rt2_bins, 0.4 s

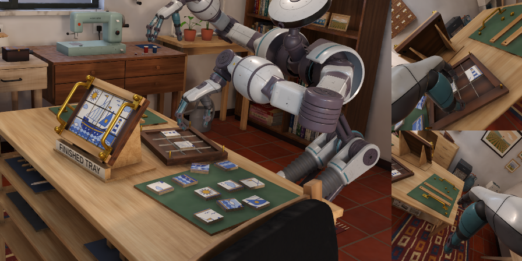R 560 -430 294, 0 0 -100, 98 21 0, 119, tips 21 -14 152, 30 130 154, 6 130 155. L 628 130 83, 1 1 -100, -100 -4 -1, 67, tips 21 -14 153, 30 -101 154, 5 -101 154. Base. Camera 1341 1846 693, -37 -87 -32, -93 36 8

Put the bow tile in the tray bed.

0 128 128 128 128 128 128 0 128 128 128 128 128 128 128 128 128 134 152 129 128 127 80 111 128 128 128 128 128 128 128 128 128 128 128 128
